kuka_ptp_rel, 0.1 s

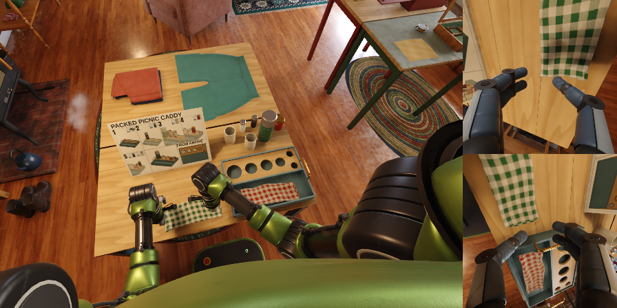R joints -39 -3 93 14 -106 42, 369 13 924, 33 -1 -94, 94 -2 33, 40, tips 0 -29 145, 12 28 146, -12 28 147. L joints 2 -12 92 -1 -101 -3, 377 236 862, 32 -1 -95, -95 2 -32, 40, tips 0 29 145, 12 -28 147, -12 -28 146. Torso joints 828. Base. Camera 95 -1 1814, 45 -11 -89, -23 -97 1

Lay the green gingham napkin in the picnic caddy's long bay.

R: PTP_REL {A1 -0.17, A2 0.15, A3 -0.16, A4 -0.01, A5 0.00, A6 0.18}
R: GRIP(40.1)
L: PTP_REL {A1 0.27, A2 0.03, A3 -0.09, A4 -0.02, A5 0.05, A6 -0.28}
L: GRIP(40.1)
SET_base({forward -0.1, left -1.0, turn_left 0.01})
